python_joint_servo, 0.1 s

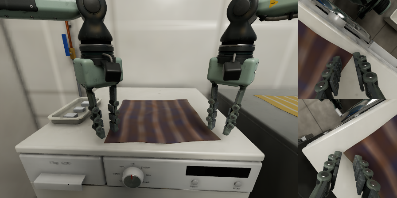R joints 145 40 -123 107 -51 86 -86, 463 -163 46, 0 0 -100, 65 76 0, 24. L joints -47 140 74 111 125 -92 -64, 437 120 46, 0 0 -100, -76 65 0, 24. Torso joints 174. Camera 161 4 224, 93 4 -35, 5 -100 0
right.servo_j([2.523, 0.694, -2.154, 1.871, -0.884, 1.501, -1.494])
right.gripper.move(0.024)
left.servo_j([-0.817, 2.446, 1.294, 1.929, 2.180, -1.597, -1.123])
left.gripper.move(0.024)
torso.move(0.174)

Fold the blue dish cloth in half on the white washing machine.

right.servo_j([2.517, 0.694, -2.155, 1.874, -0.888, 1.495, -1.493])
left.servo_j([-0.820, 2.444, 1.290, 1.932, 2.175, -1.592, -1.122])
